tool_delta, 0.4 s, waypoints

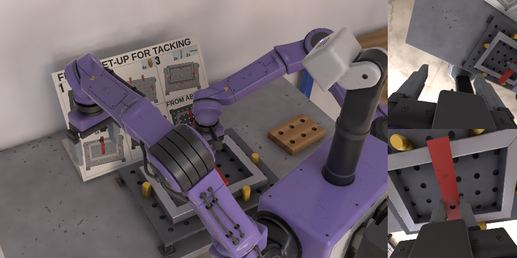R 64 1087 1092, 0 100 0, 87 0 50, 30. L -202 850 880, 0 100 0, 70 0 71, 94. Base. Camera 1226, 2 66 75, 100 -3 0

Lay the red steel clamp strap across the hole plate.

R501498503500500500471 L499500500 B500500500
